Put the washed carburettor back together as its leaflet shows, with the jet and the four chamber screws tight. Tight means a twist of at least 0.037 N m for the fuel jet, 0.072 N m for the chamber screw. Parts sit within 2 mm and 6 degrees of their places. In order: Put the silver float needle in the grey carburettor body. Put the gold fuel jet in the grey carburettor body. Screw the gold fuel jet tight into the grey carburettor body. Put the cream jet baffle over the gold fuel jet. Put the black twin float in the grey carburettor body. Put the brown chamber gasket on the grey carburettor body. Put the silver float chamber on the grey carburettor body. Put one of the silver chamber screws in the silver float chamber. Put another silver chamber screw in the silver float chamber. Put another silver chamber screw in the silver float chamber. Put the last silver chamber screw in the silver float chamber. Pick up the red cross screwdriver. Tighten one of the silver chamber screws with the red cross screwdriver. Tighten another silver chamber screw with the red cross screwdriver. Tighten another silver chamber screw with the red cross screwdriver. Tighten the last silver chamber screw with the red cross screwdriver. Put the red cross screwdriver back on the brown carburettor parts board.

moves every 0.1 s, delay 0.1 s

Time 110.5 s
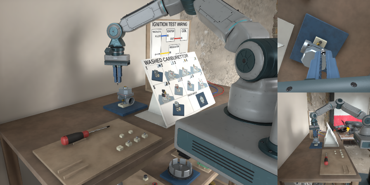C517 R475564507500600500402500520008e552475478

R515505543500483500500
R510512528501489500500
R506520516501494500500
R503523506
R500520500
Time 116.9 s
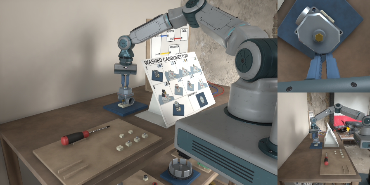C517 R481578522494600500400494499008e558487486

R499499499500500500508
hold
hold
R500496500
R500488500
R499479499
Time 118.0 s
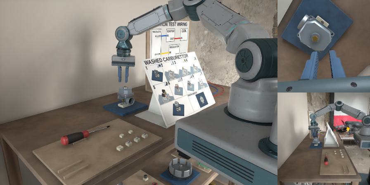C517 R478568517495600500400495507021e556480482

R479509449499526497500
R479511445499527498500e477489483
R480510445500528499500e478488481
R482508444500528500500
R485508443500528500500
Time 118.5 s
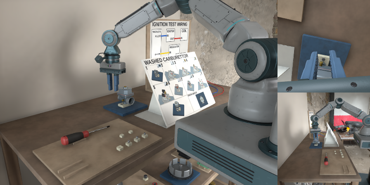C517 R468572492500600500414500550021e545473474

R491511441500528500500
R497513442500528500500
R502512443500528500500
R509511444499528500500
R520511443499527500500
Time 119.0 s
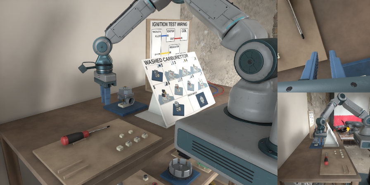C517 R464578463500600501448499585021e534465460

R528511443500527500500
R531510445500528500500e494479466
R530510448500528500500
R531511451499527500500
R529511455499525500500
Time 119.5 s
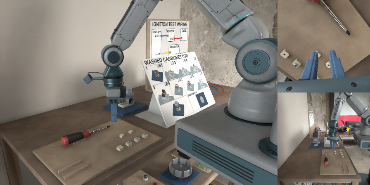C517 R477583435499600501493499600021e530454443

R524511464500521500500
R517513476500515499500
R510517488500508499500
R504516496
R501509499
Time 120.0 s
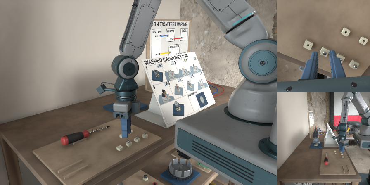C517 R488590419500600501525499597021e525452428

hold
hold
hold
R500503501
R500506501
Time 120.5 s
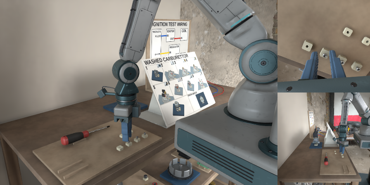C517 R489592419500600501525499597021e523453428

R499508501
R499507501
hold
R500501500
hold
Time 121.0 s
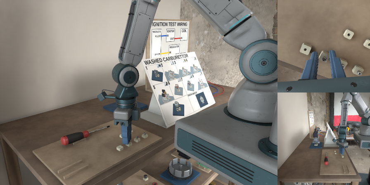C517 R488595420500600501525499597021e521455427

R500500500500500500479
hold
hold
hold
hold
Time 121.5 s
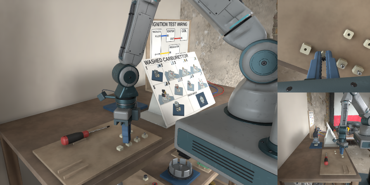C517 R488595420500600501525499597008e521455427

hold
R500494500
R500485500
R498471505
R496462512499502501500
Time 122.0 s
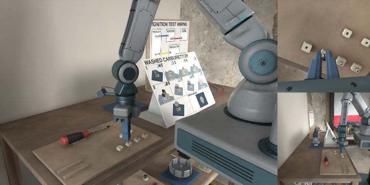C517 R488591420500600501525499597008e523453428

R492465520499513500500
R489474526500526500500
R483484535500536500500
R480489545500540500500e503504513
R479491552500542500500e499508516
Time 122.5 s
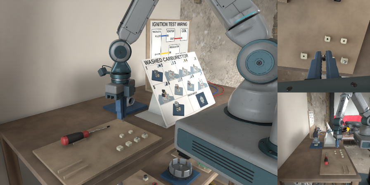C517 R482577432500600501559500581007e534447432

R479490552500543500500
R480489550500543500500
R482489550500543500500
R485490552500543500500
R487491553501543500500
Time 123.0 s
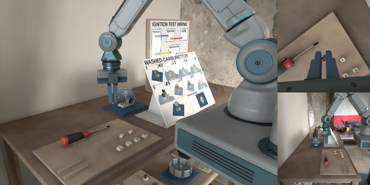C517 R472571461501600499599499510007e531452439

R491492554501543500500
R494492554501544500500
R503491555500544500500
R512490554500543500500
R522491551501543500500
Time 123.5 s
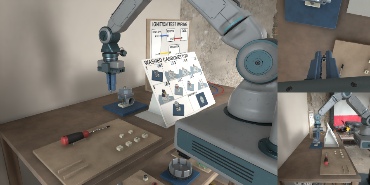C517 R470568485501600499583499444007e528457444

R529493546501544500500
R538495539500543500500e512497510
R544497532500541500500e515494509
R542501524501535500500
R534505516501528500500
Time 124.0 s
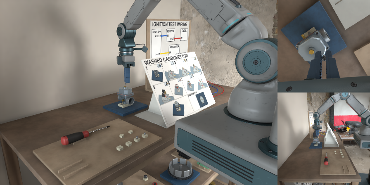C517 R488565506500600499523499403007e532457449

R520512510500518500500
R510519507500508499500
R501522503500502499500
R496519501
R496511500
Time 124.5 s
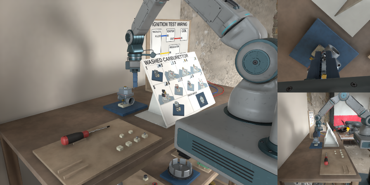C517 R495573510501600499501499400008e533459452

R499505500
R500501500500500501500
hold
R500499500
R500500500
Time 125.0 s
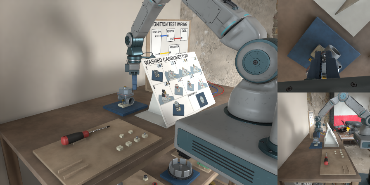C517 R494575510500600499501499400007e532461453

R499502500
R499504501
R499506501
R499506500
R500506499
R500506499
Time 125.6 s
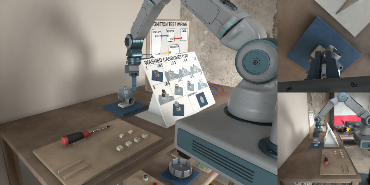C517 R493577510500600499501499400007e531462454

R500505500
R500504500
hold
hold
R500500500
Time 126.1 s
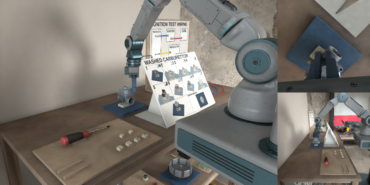C517 R493578510500600499501499400007e530463454

hold
hold
hold
R500500500500500500514
R500500500500500500509
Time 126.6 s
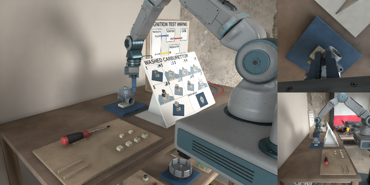C517 R493578510500600499501499400022e530463454

hold
hold
R500497500
R500491500
R499483499
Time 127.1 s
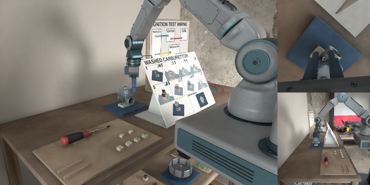C517 R493578510500600499501499400016e530463454

R497476497
R491475494500497500505
R482484491500491500500
R471496486500485500500
R462506479500479499500
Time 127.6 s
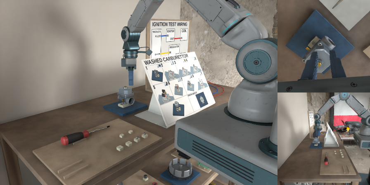C517 R488568507500600500509500400021e531458450

R459509470500476500500
R465510461500475500500
R475509454500476500500
R486510449500476500500
R495510447500476500500
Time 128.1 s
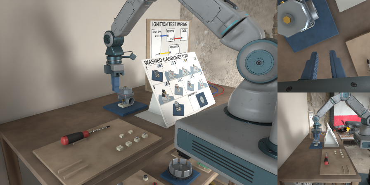C517 R472573489501600500548499412021e524461444

R504511447500476500500
R511509448500476500500
R517509448499476500500
R521508450499476500500e511485488
R524509451500476500500e511486489
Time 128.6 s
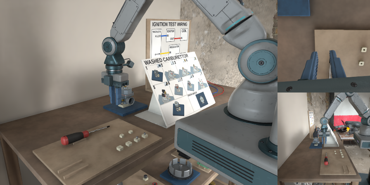C517 R476578462501600500580499440021e526454435

R526510452500476500500e509488488
R528512451499477500500
R528512452499477500500
R529511452500477500500
R526511455500479500500
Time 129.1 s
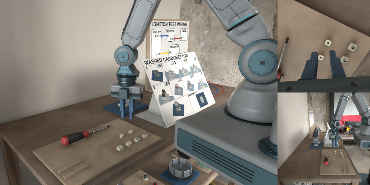C517 R490583438500600500598500478021e530448428

R521512463500482499500
R514514476500487499500
R507517488
R502515496
R501509499499500500500
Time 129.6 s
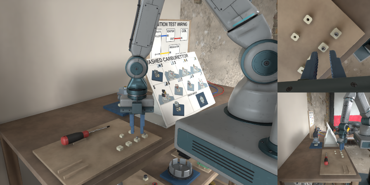C517 R498590425501600501600499501021e527448421

R500503500
hold
hold
R500503500
R500506499
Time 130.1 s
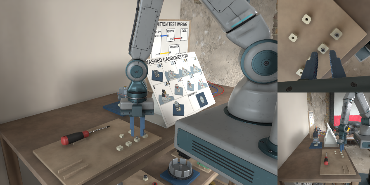C517 R498592424501600500600499501021e525450422

R499509499
R499508500
hold
hold
R500500500
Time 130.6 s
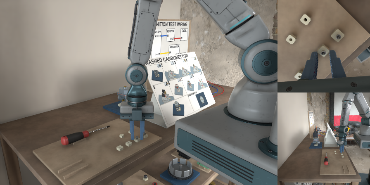C517 R498595424501600500600499501021e522452422

R500500500500500500479
hold
R500500500
hold
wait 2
R500492500
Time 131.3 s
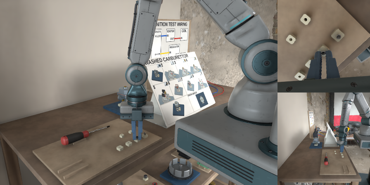C517 R498595424501600500600499501008e522452422

R499482500
R498470504
R495463511
R488466522
R481474531
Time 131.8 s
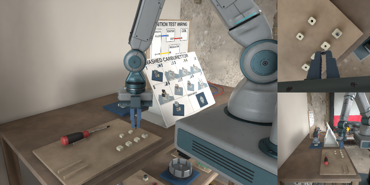C517 R496583427500600500600500501008e531445422

R474482541
R470485547e502507525
R468488550e497512527
R468489551
R469490552
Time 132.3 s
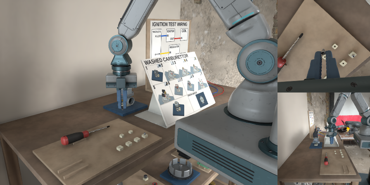C517 R482574449501600499600499501008e535446432

R474490553
R480489554
R488488555
R499489556
R511492556
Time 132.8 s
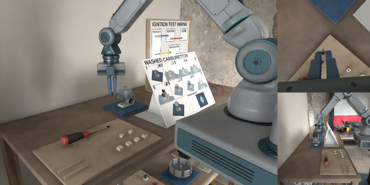C517 R471568476501600500600499501008e532454444

R523496550
R530501541
R526506530
R517511520
R507516511e502509512
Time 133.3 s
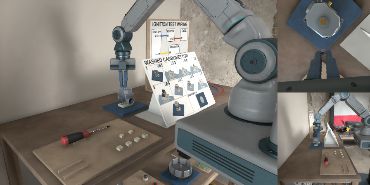C517 R483569498501600500600499501008e538458455

R503518506
R501512502
hold
hold
hold
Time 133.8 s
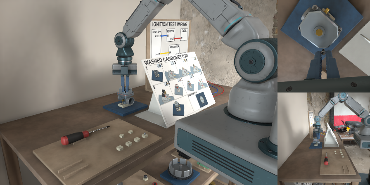C517 R483574500501600500600499501008e538460458

hold
R500501501
R500502501
R500504502
R500504502
R500505501
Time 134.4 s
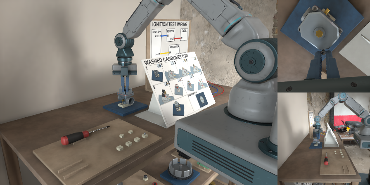C517 R483575500501600500600499501008e538461459

R500505501
R500505501
R499505501
R500505500
R500505499
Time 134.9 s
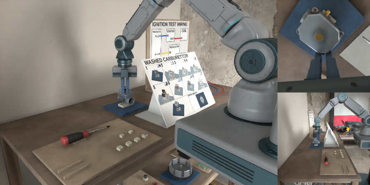C517 R483578501501600500600499501008e537463460

R500500500
hold
hold
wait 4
R501500499
R501501499
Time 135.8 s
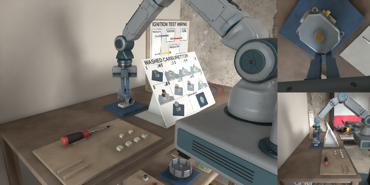C517 R483578501501600500600499501008e537463460

R501503500
R501504501
hold
hold
hold
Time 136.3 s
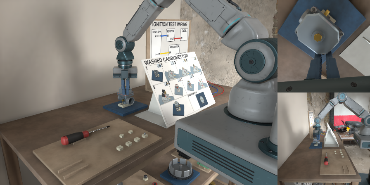C517 R484578500501600500600499501008e537463460

R500501500500500500514
R500501500500500500508
hold
hold
R500499500
R500494500
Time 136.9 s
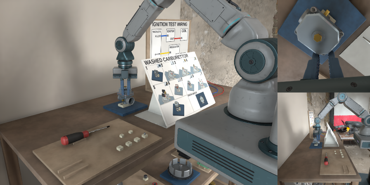C517 R484579500501600500600499501016e537463460

R500486500
R499479497
R497475493500500500505
R491480485
R484490477
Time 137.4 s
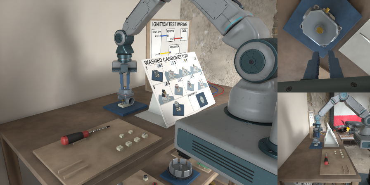C517 R483570499500600500600500501021e538459457

R479502466
R477510458
R482514451
R490515447
R502514446
